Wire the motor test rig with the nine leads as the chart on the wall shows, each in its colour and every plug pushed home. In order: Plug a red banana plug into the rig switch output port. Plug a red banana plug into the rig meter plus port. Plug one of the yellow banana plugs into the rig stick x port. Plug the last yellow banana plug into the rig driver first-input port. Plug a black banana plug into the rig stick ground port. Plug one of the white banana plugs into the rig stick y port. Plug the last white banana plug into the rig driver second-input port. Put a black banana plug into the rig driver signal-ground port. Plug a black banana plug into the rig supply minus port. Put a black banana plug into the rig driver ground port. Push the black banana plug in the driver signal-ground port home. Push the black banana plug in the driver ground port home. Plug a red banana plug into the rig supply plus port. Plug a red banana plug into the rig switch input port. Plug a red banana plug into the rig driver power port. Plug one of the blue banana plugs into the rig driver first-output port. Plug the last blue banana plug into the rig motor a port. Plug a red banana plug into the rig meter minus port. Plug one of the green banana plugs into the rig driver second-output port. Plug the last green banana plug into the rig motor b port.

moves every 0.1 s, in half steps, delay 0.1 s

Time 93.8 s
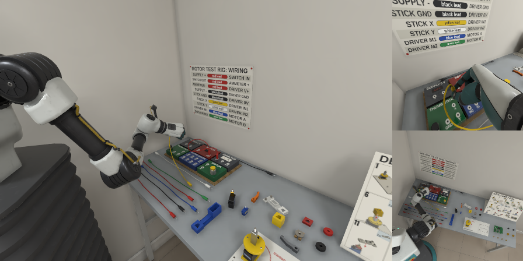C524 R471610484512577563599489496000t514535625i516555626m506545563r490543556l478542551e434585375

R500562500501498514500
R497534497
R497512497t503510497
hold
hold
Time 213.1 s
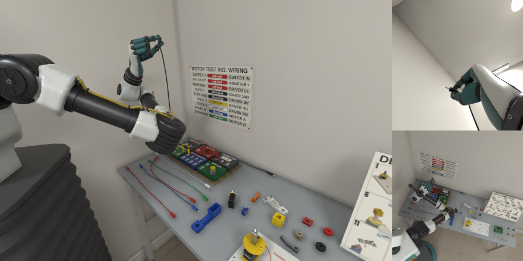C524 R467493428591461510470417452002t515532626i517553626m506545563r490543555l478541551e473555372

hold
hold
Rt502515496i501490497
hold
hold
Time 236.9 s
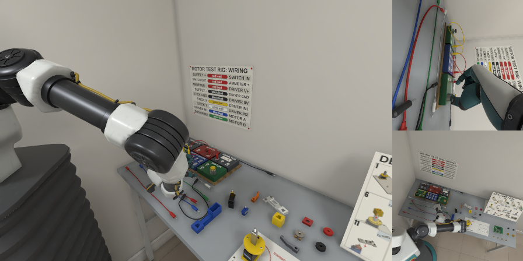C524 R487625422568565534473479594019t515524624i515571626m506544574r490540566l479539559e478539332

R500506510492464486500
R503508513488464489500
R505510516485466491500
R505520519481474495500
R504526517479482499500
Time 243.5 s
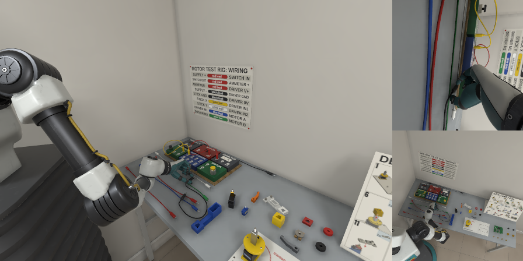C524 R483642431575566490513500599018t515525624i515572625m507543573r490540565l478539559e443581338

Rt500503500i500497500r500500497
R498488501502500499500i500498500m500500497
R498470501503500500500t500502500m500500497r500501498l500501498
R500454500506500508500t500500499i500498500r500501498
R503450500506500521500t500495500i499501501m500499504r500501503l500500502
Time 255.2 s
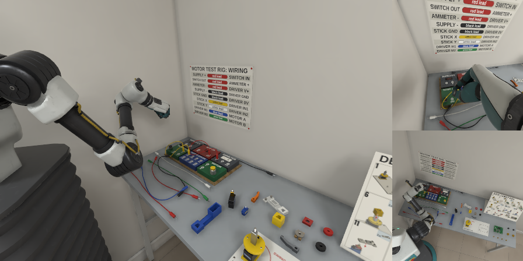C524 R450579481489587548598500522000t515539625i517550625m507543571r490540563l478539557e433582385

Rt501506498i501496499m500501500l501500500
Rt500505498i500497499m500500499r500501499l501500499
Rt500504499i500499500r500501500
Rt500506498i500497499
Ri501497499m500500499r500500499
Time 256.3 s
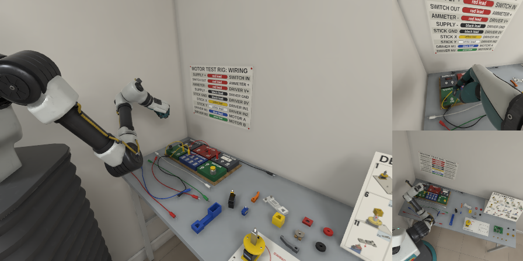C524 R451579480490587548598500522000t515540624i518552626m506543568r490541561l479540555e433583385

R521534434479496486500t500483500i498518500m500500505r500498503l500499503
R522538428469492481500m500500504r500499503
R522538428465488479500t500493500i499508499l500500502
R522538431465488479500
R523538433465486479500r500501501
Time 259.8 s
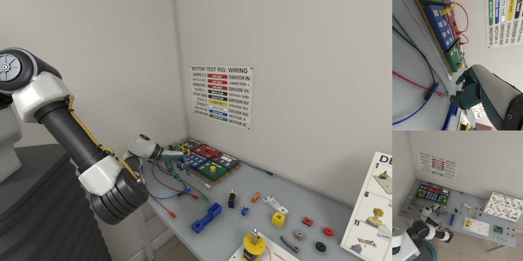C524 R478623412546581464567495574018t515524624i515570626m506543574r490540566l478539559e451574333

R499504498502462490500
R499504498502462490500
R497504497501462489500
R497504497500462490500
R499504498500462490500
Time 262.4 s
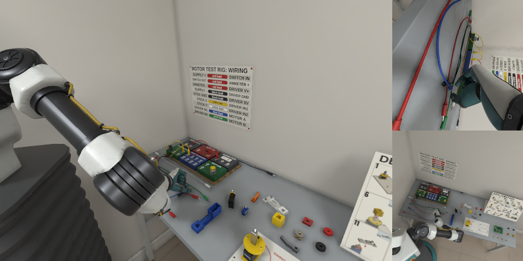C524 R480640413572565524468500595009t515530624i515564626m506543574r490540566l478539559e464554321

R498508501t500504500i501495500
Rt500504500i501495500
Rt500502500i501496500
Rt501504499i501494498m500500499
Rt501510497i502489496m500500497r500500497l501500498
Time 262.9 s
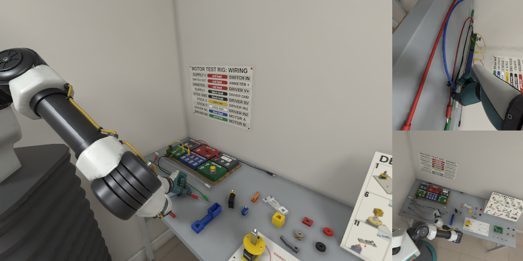C524 R480642413572565524468500595002t515534625i516559626m506543574r490540566l478539559e463556321

Ri502488496
Rm500500497r500500497l501501497
Rm500500497r500500497
Rm500500497l501500498
Rm500500497r500500497l500500498
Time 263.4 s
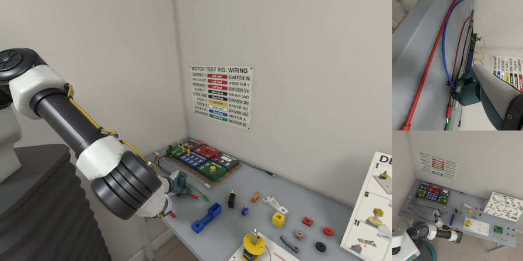C524 R480642413572566524468500595001t515535624i516557626m506544570r490540562l479540556e463556321

hold
R499490496498506501500m500500497r500500497l500500498
R502478486500516500500
R506470475500526500500t501508498i501492497m500500497r499501498l500501498
R506472467499534498500i500494498
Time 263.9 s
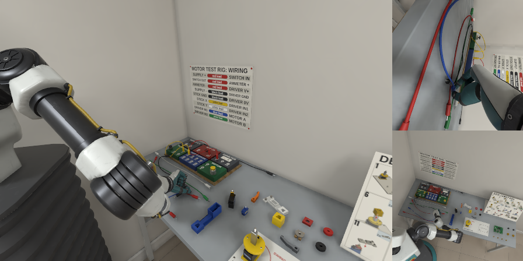C524 R480641411572566521472500596000t514537624i517553625m506544566r491540558l479540553e463555320

R505480462499540498500i500497499m500501498r499502499
R504486461499544498500t501504499i501496499l500501499
R502490465499544498500t500501501i500500501m500500510r500499509l500498507
R501492466499544498500t500502501
R498494468500542500500t500503501
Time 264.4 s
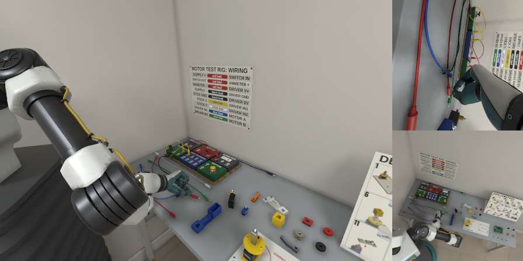C524 R482637401575566496505500600000t515539624i517551625m506544566r490541559l478540553e457558315

R495498468500542500500t501501500i500499500
R494500474499538498500t501506498i501494498m500500499r500500499l501501500
R495500484t501510497i501490497m500500497r500500497l501501497
R496498495499508498500t501506498i501494498
R498498501t501504499i501496499m500500497r500500497
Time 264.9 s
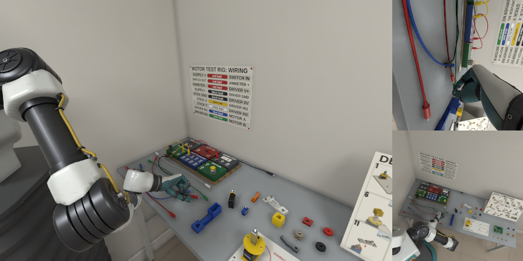C524 R482637393570566473535500594000t515541624i517551625m506544573r490540565l479539558e448566314

Rt501505499i501495499m500500497r500500497l500500498
Rm500500497r500501498
R496490508502496499500t501503499i500497499
R494476518505488496500t501496499i499506501m500500502r500500502l500500502
R492470525507478497500t501489499i498519502m500500505r500501503l500500503
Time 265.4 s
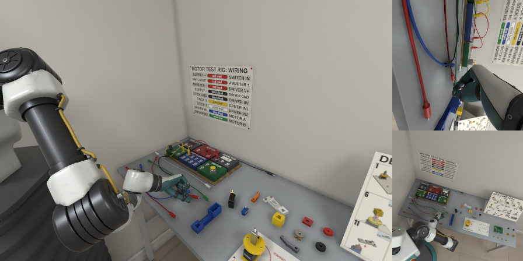C524 R482636394571566474535500594000t514539625i517550625m506544568r490541561l479540555e448566314

R491476528507468497500t500487499i498520501m500500506r500501503
R493488523506462498500r500500502l500500502
R495494517503458497500t500495500i500505497r500500502
R494496512500458497500r500499501
R494496512500458497500r500499501l501500501
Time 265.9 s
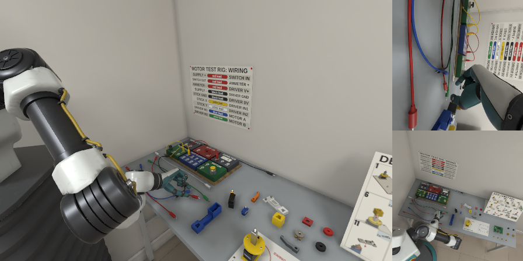C524 R481632400576565496509495599015t515526624i515569626m506544575r490541565l478540559e455558312

R496496514499458496500
R497496513497458497500
R495496517496458498500l500499500
R495496522495458497500
R495496532494462499500
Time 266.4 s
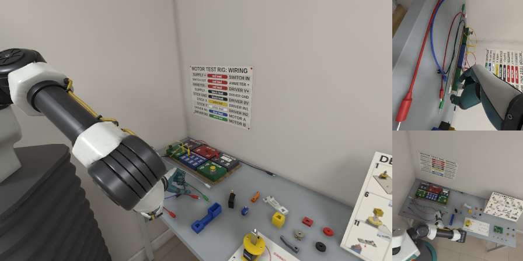C524 R480632403575563522474496597015t515526624i515568625m506544575r490540566l479539559e469545317

R494498541493468503500
R494500538492478506500
hold
R496498508
hold
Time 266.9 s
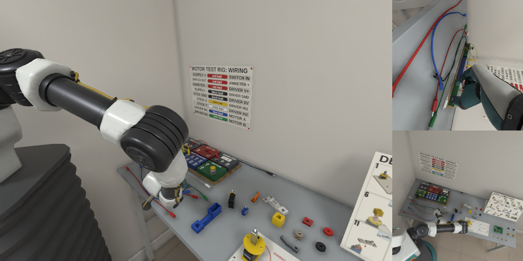C524 R479632411567565536452500588015t515526624i515568625m506544575r490540566l479539559e477537328

hold
R498496501
hold
hold
hold
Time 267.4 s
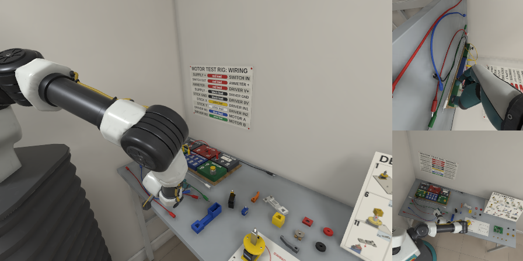C524 R479632411567565536453500588015t515526624i515568625m506544575r490540566l479539559e478537328

R496510498t500504500i499497500
R495524494
R497534493t500504500i500497500
R497536493498502501500t500504500i500496500
R496530495
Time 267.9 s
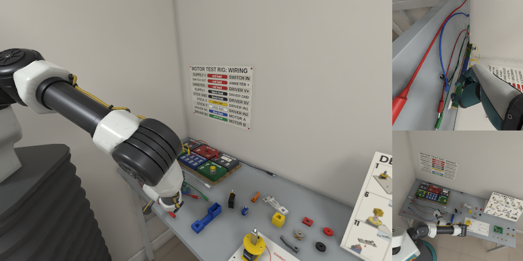C524 R479637410567565536453500588010t515530624i515565625m506544574r490540566l479539559e474542325

R494522499t500503500i500496500
R497512503t500503500i501496500
R497508503t500503500i501496500
Rt500504500i501496500
Rt500504500i500496500
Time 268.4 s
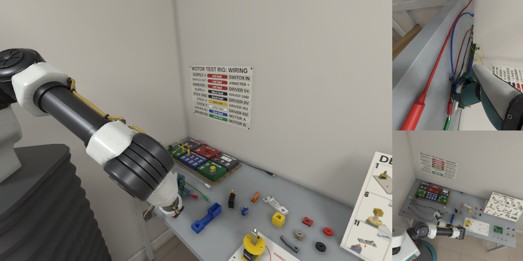C524 R478642410567566535453500589003t514534624i516559625m506544575r490540566l479539559e470548323

Rt501503500i500495500
Rt501505499i500495499m500500499
Rt502509497i502491497m500500497r500500497l501501498
hold
Rt502509498m500500497r500500497l501500497
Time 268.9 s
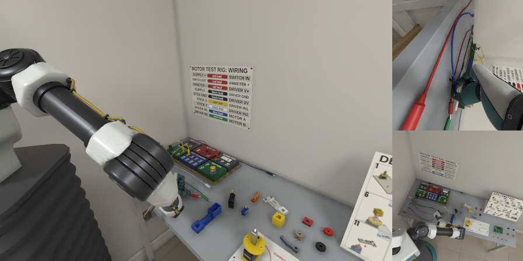C524 R478642410567566535453500589001t514535624i516557626m506544573r490540564l479539558e470548323

Rm500500497r500500497l500500498
Rm500500497r500500497l500500498
R498498501m500500497r500500497l500500498
hold
R499488496500508500500m500500497r500501498l500501498
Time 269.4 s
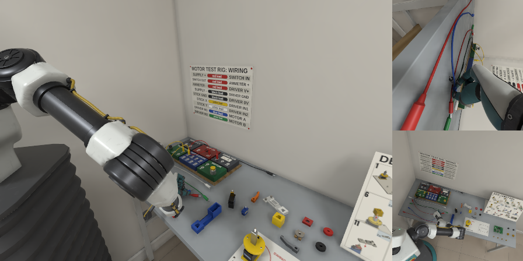C524 R479642410567566535453500589000t514535625i516557626m507544568r490540560l479539555e470548323

R503478487500518500500
R505474481500530500500
R506478475502536499500r499502499
R504482473502540499500
R503486475499540498500
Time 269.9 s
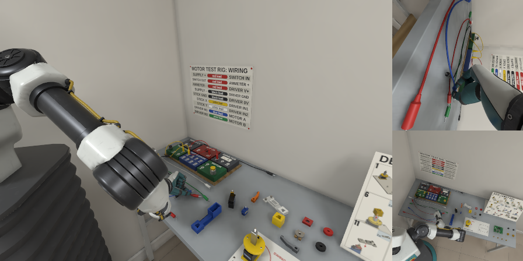C524 R480638404573566519476499597000t514536625i517557626m507544566r490542558l478541553e465549317

R501490476499540498500
R501494476499540498500
R498496476502540499500
R497498477500540500500
R497500477500540500500
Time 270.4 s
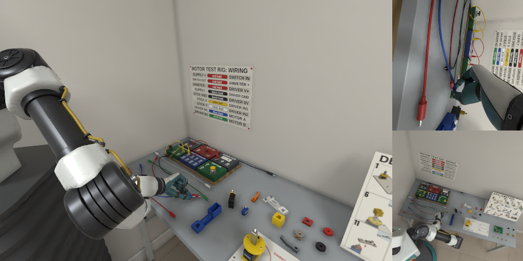C524 R481637397575566496506500600000t514536625i517557626m507544566r490542558l478541553e457556312

R495500478499540498500
R495502478499540498500
R492506478499540498500
R494510479500540500500
R491512479500540500500
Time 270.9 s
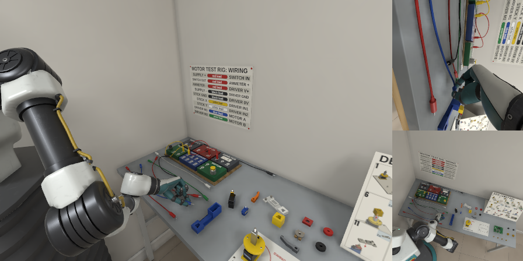C524 R480638390569566471538500592000t514536625i517557626m507544566r490542558l478541553e446566312

R492516483500532500500
R491518489499524498500
R495514494499514498500
hold
R497500500
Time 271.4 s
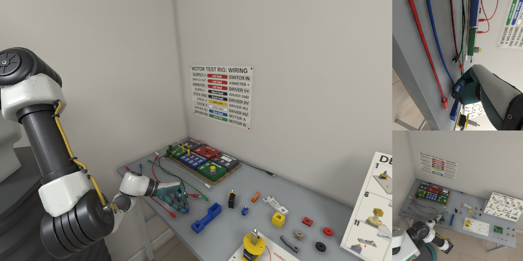C524 R479642387562566457557500582000t514536625i516557626m507544566r490542558l478541553e438573316

hold
hold
Rt501505499i501495499
Rt500501500i500499500
Rt500498500i500502500
Rt500496500i500504500
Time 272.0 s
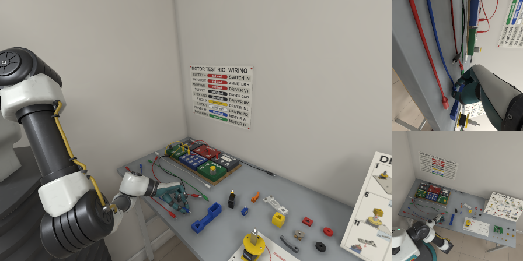C524 R478642387562566457557500582001t514535625i516558626m507544566r490542558l478541553e437574316

Rt500493499i499508499m500500501r500500501l500500501
Rt501489499i499514499m500499505r500498503l500500502
Rt501492499i499515499r500498504
Ri499511500m500500505r500498504l500500502
Ri499504500m500500504
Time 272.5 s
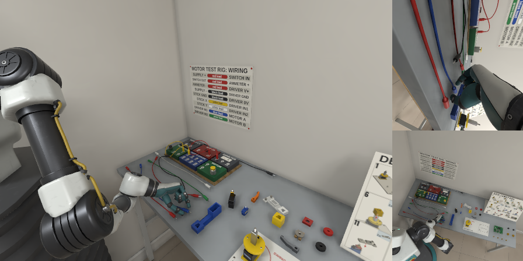C524 R478642386561566457558500582017t515525624i515571625m507543570r490540561l478540555e437574316

Rt501500501i500497501r500500502l500500502
Ri500495501r500500502
Rl500500502
Rr500500502
Rl501500501
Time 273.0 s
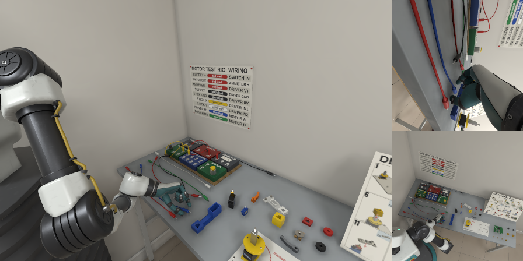C524 R478642386561566457557500582018t515524625i515571626m507543573r490539565l478540557e438574316

Rr500501501
Rl501499501
R498490501502502499500
R498470504507506497500
R498454507515512496500
R498456510522518498500
R496468511524524501500
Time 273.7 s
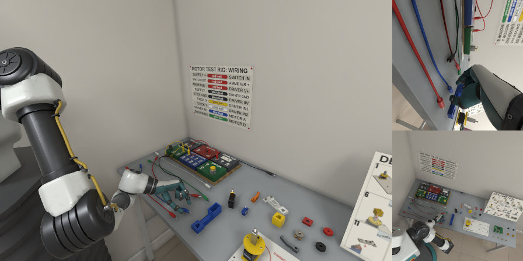C524 R478638387561567458561495579018t515524625i515570626m507543573r490540566l479540559e439573315

R496476514528528503500
R496482514528530503500
R497484513528528503500
R496488511528528503500
R496488511528528503500
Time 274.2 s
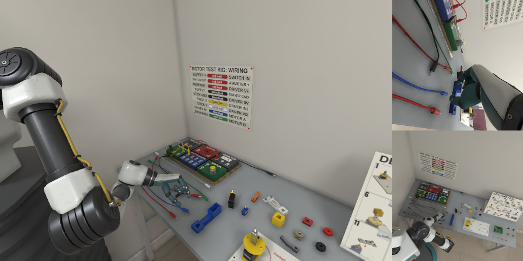C524 R478633390550578462577481561018t515524625i515570626m507543573r490540566l479540559e441573317

R496490511527530504500
R497488513527528504500
R496490514527528504500
R494490512527528501500
R494492512527530501500
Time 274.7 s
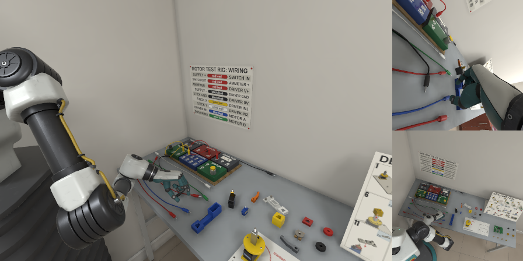C524 R477631393538588472590472533018t515524625i515570626m507543573r490540566l479540559e442574321

R496492511527530501500
R496492511527530504500
R496492511527530504500
R494492512527530504500
R494494512527528501500
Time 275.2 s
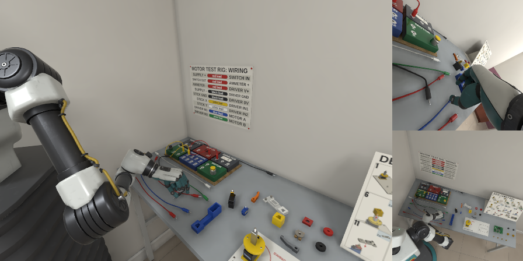C524 R476630395530594483595470505018t515524625i515570626m507543573r490540566l479540559e443575324

R494494512527528501500
R493494511525530503500
R494494512525530503500
R493494513525530503500
R493496513525530503500
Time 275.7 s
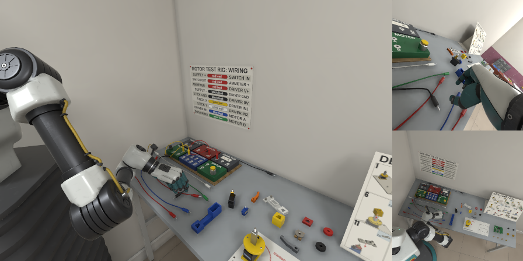C524 R475630398526597498593474475018t515524625i515570626m507543573r490540566l479540559e443576327

R492496512525530503500
R493496511525530503500
R493496513525532503500
R493496516525532503500
R489498522525530503500
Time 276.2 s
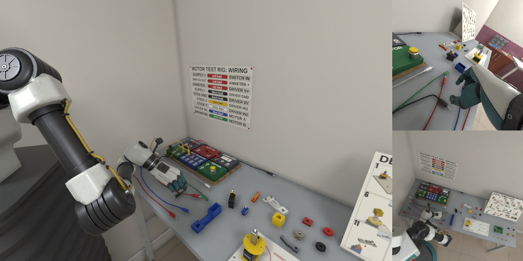C524 R473629402525596514582486444018t515524625i515570626m507543573r490540566l479540559e444578331

R489504524524526504500
R489516527518522506500
R490522523511514507500
R493516513
hold
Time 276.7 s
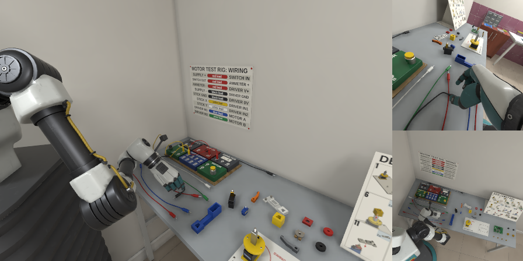C524 R472632407525594524571499429018t515524625i515570626m507543573r490540566l479540559e442580335

R498498501500500500500
hold
hold
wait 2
R492510496t499507500i500493500
R490524490500498500500
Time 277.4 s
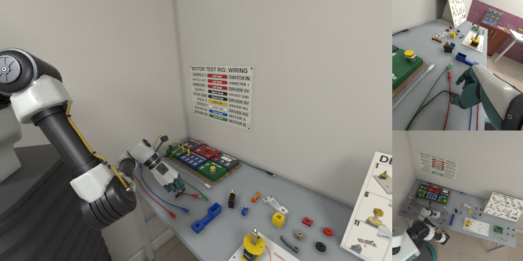C524 R472633408525594524570500429018t515524625i515570626m507543573r490540566l479540559e442580336

R487534487t500507500i501493500
R488534489500498500500t500506499i501493499
R491530495t500506500i501493500
R494524499500498500500t500505500i500494500
R498518501t500505500i500495500
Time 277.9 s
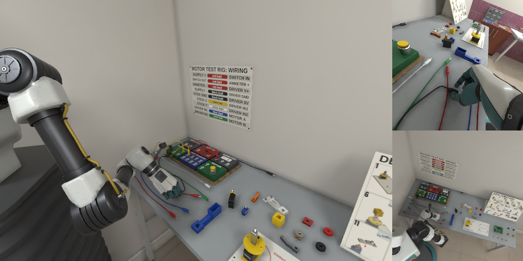C524 R469640405524594524571500430002t515534625i516559626m507543574r490540566l479540559e436582333

R498512501t500502499i500498499
R500512500t500505498i501493497m500500499r500500499
Rt500506498i501491497m500500497r500500497l500500497
R501506502
R500502500i501492498m500500497r500500497
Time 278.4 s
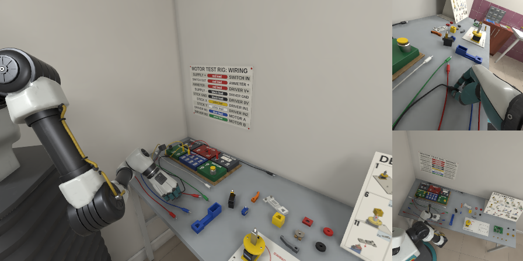C524 R469642406524594525572500430000t515536624i516557625m507543573r490540565l479540558e436583334

Rm500500497r500500497l501501498
R500502500
Rm500500497r500500497l500501498
hold
hold
R502490499496494498500i501494498m500501498r500501499l500500499
